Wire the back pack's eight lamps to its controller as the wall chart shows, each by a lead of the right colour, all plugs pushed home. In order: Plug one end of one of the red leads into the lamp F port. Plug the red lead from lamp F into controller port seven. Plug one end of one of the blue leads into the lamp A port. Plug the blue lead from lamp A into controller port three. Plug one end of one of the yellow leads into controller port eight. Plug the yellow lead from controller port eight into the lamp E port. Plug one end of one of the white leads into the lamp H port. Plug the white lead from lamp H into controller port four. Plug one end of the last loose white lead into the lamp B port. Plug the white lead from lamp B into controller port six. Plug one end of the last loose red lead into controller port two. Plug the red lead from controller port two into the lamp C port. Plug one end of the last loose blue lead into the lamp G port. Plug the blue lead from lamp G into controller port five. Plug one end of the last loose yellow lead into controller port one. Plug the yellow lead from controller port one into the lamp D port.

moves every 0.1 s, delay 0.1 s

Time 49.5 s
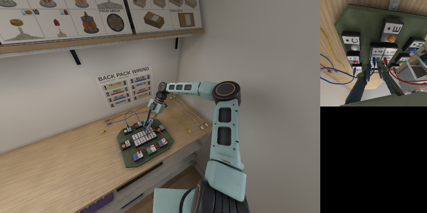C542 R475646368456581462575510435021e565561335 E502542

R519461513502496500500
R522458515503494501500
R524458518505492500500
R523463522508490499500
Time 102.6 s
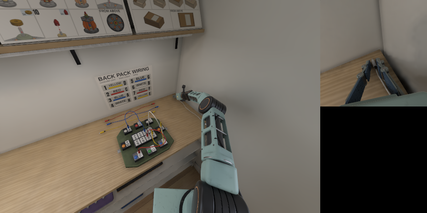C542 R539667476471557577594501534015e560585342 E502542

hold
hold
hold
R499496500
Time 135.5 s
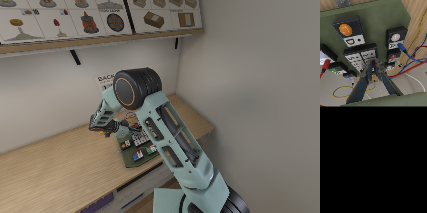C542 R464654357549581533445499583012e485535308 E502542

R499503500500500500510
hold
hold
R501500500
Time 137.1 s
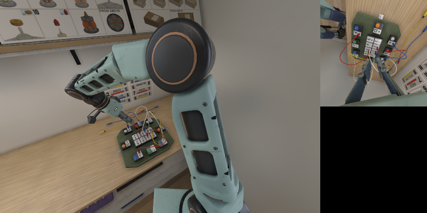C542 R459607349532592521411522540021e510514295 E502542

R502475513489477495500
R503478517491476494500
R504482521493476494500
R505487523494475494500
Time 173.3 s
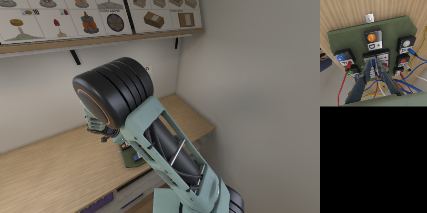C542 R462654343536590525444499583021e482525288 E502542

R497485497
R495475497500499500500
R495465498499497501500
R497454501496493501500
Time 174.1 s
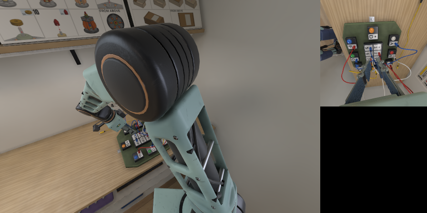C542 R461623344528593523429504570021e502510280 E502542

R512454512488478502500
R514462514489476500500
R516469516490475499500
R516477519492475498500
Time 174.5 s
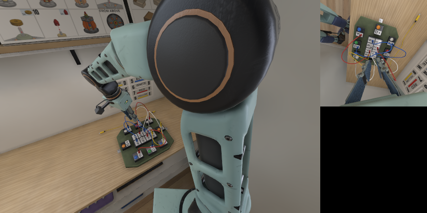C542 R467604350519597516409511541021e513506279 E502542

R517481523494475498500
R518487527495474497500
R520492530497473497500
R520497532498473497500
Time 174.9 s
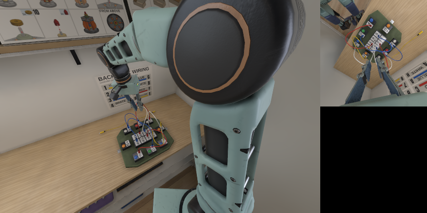C542 R474597361517598514401516502021e516507282 E502542

R520499532499473497500
R520503533500473497500
R520506533501473497500
R520510534502473497500
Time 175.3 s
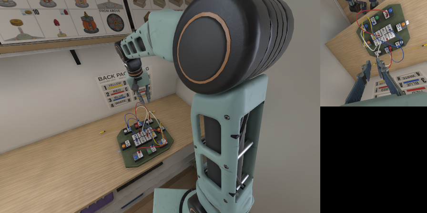C542 R482597376514597518409520463021e518508287 E502542

R518513534502473498500
R517515534501473498500
R517518533501473499500
R515521533501472499500
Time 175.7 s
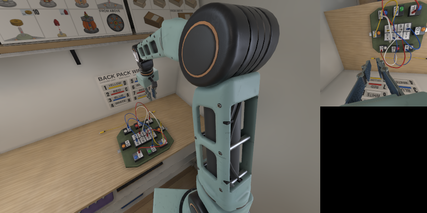C542 R489603391508597524432523430021e521511296 E502542

R513523532500473499500
R510526531499473498500
R508528531498474498500
R504529529496474497500
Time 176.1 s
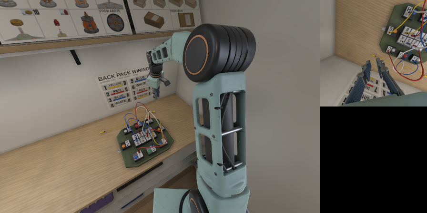C542 R493613404500597524466523409021e525519309 E502542

R500531528495474496500
R496533526495475494500
R494535523495476493500
R490538520495477492500
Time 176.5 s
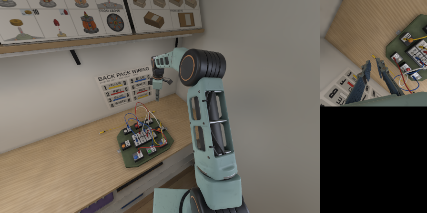C542 R493627416500599515505515401021e524536327 E502542

R488540516496478492500
R486542511497479491500
R487542508498481491500
R489539505499486493500
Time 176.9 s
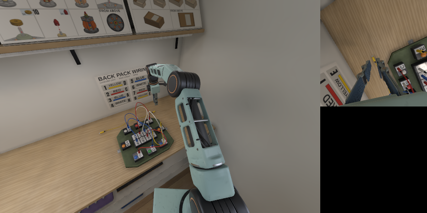C542 R487645421508599509538505408021e515556337 E502542

R493532503500491496500
R497520502
R499511501500499500500
R500504501500500500500
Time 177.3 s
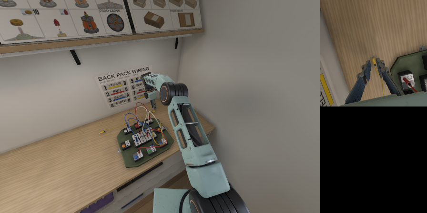C542 R485658422512599509549502413021e512563339 E502542

hold
hold
hold
R499501499502500497500
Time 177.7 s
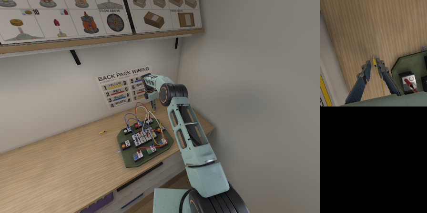C542 R485658422513599509549502413021e512563339 E502542

R498501499504500494500
R496502498506499489500
R497503498508500485500
R495504498510500483500
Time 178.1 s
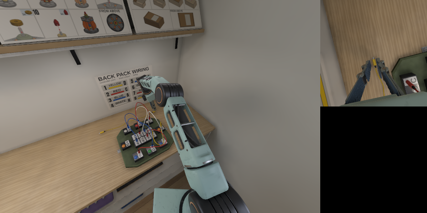C542 R484659422530593519549502413021e504561336 E502542

R495505497510500482500
R495505497510500482500
R495506497510500482500
R495505497510500482500
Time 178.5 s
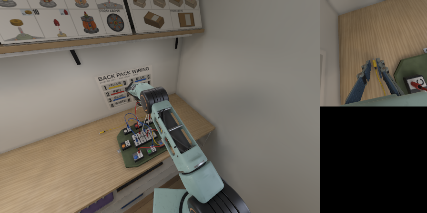C542 R483661421551581530550501413021e490566331 E502542

R496506497510500482500
R496507498509499484500
R497508499508499486500
R499509500506500490500
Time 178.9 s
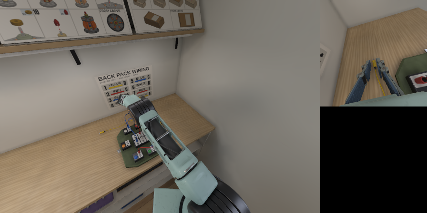C542 R482664421569560541550501414021e479579327 E502542

R501510500503500495500
R502508501
R502505501500500500479
R501503500500500500500
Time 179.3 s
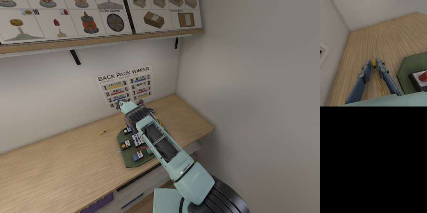C542 R483667421570558541550501414019e477584327 E502542

hold
hold
hold
hold
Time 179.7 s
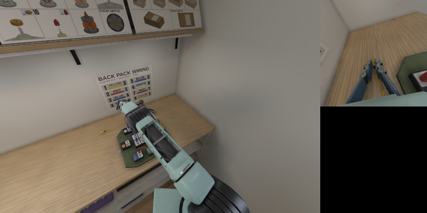C542 R483667421570558542550501414011e477584326 E502542

R499495500
R499489501500501501500
R497477502500503504500
R495468503501505508500
R492460503501508515500
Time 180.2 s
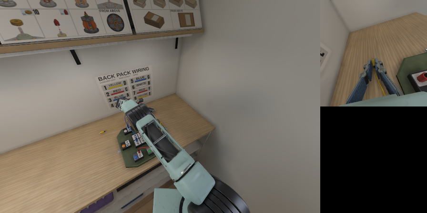C542 R482661421569560540548503412011e479578327 E502542

R489458502502511519500
R488459501503512521500
R488464499504513522500
R489469496505513521500
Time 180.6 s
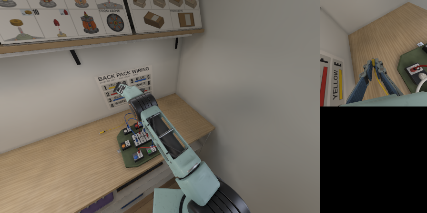C542 R476641422553578532527520406011e486562327 E502542

R489471494507513520500
R490474491508513518500
R490474489508513518500
R491476488508513517500
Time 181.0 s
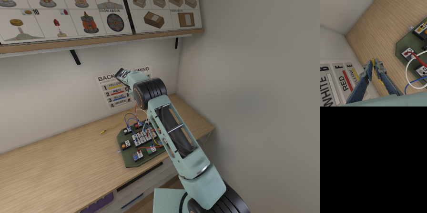C542 R472631420538586533504534406011e493544322 E502542

R491478486509513516500
R491480483510513514500
R491481481510514512500
R492481480509515511500
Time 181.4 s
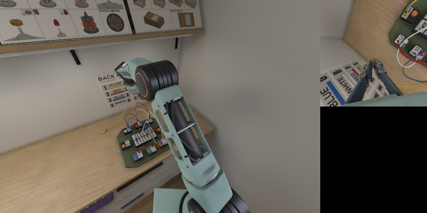C542 R467621414525588540477546414011e497529311 E502542

R492482478509515510500
R493482476508516508500e502482476
R492483474507518507500
R492484474506520507500
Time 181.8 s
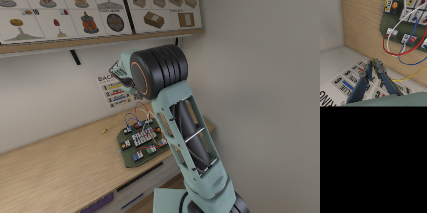C542 R465612404523585547451552430011e498520299 E502542

R492485472505520507500
R493486471504521507500
R494488471503522507500
R493490471503522507500
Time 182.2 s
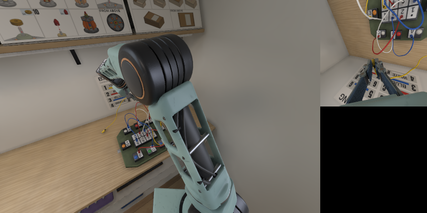C542 R462605392527585546427549453011e496517291 E502542

R493491471503523507500
R493493472503523507500
R493495473503524507500
R492498474504524507500
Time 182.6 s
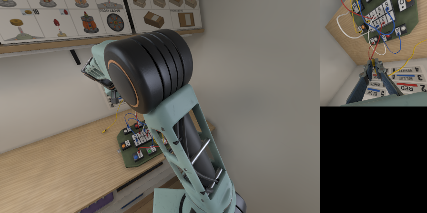C542 R460602379533586540411542484011e494516286 E502542

R492500474505524507500
R493504475506524507500
R494508476506524507500
R494513477507524507500
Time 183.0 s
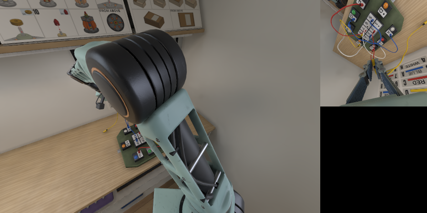C542 R457603367537586534407531521011e491516282 E502542

R494518479508524506500
R495524481508524506500
R496530483509524505500
R496534486509522504500
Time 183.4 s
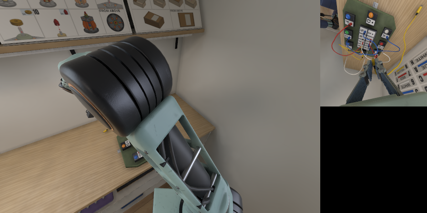C542 R455612357541586531419518556011e485519279 E502542

R497536489509520503500
R499537493507517502500
R501538497506514501500
R501538499505512501500
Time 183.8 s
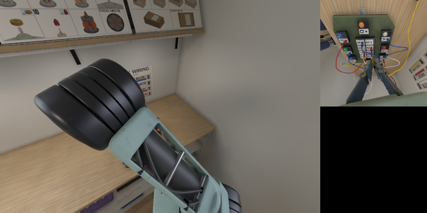C542 R455627353547584529438508578011e475526280 E502542

R501537500505511501500
R501532500504508500500
R501527500503506500500
R501521500
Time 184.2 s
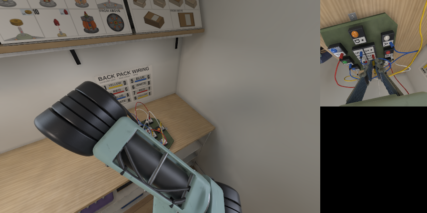C542 R455642352551582527450503587011e468535281 E502542

R500516500
R500511500
R500507500500500500500
R500503500
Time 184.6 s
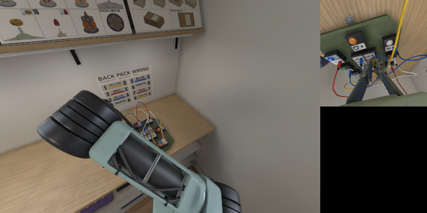C542 R455649352551582527452502588011e466538282 E502542

R500501500
hold
hold
hold
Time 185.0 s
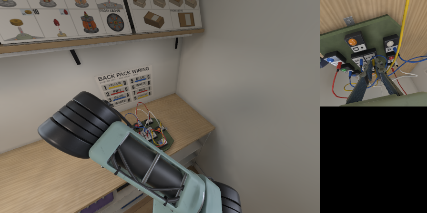C542 R455649352551582527452502588011e466538282 E502542

hold
hold
hold
hold
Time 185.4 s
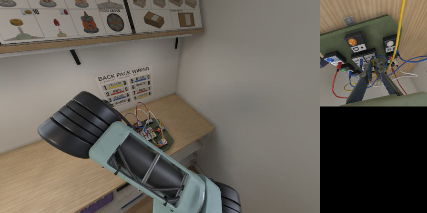C542 R455649352551582527452502588011e466538282 E502542

hold
hold
hold
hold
